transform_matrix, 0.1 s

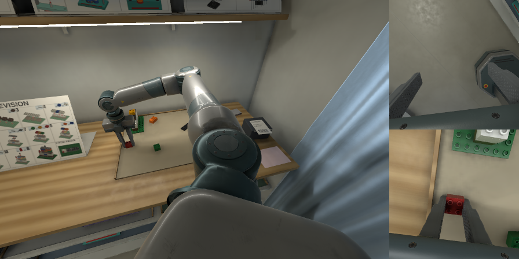R 566 -465 21, -1 0 -100, -83 -56 1, 31. L 495 489 424, 0 0 -100, 0 -100 0, 128. Base. Head -72 41. Camera 80 -80 579, 22 -72 -66, -95 -30 0
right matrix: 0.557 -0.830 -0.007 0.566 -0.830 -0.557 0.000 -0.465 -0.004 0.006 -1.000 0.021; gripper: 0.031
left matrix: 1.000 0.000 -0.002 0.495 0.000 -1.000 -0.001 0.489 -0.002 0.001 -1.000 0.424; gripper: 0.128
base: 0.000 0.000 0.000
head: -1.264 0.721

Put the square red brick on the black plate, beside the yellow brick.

right matrix: 0.557 -0.830 0.001 0.567 -0.830 -0.557 0.002 -0.465 -0.002 -0.002 -1.000 0.022; gripper: 0.046
left matrix: 1.000 0.000 -0.003 0.495 0.000 -1.000 -0.001 0.489 -0.003 0.001 -1.000 0.424
